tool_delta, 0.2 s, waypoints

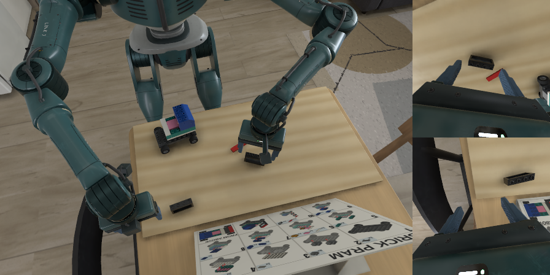R -194 646 140, 0 100 0, 94 0 33, 85. L 119 675 342, 0 100 0, -96 0 29, 85. Base. Camera 752, -4 86 50, 100 4 0

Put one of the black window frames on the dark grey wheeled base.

R500500500500500499500 L500500500 B500500500
